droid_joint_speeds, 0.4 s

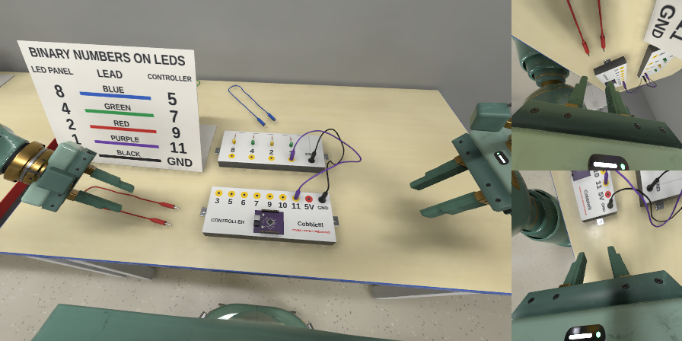R joints 67 80 -42 136 138 -104 -2, 367 -262 183, 0 35 -94, 100 0 0, 40. L joints 31 100 -39 126 150 -61 75, 352 291 119, -2 -69 -72, 80 -44 41, 34. Torso joints 215. Base. Head 5 56. Camera 193 6 486, 56 5 -83, 9 -100 0

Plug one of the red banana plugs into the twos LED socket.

[0.00, 0.00, 0.00, 0.00, 0.00, 0.00, 0.00, 0.63, -0.06, -0.66, 0.29, -0.22, -0.38, -0.54, 1.30, 0.69, 0.000, 0.000, 0.000, 0.000, 0.00, 0.00]
